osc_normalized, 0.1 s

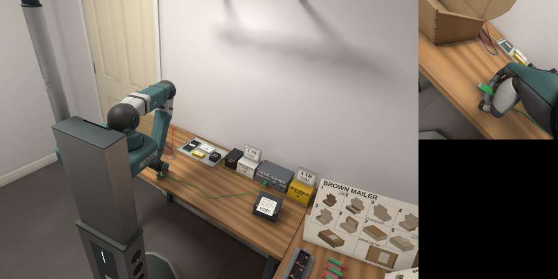R 356 64 -5, 0 9 -100, 100 3 0, 5, tips 18 32 105, 18 60 107, 7 44 71. Base. Camera -563 -652 1005, 76 36 -54, 46 -89 6

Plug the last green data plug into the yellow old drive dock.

[0.019, -0.002, -0.004, 0.088, -0.018, -0.142, 0.93, 0.001, -0.030, 0.007, -0.001, 0.019, 0.007, 0.000, 0.000, 0.000, 0.000, 0.000, 0.000]
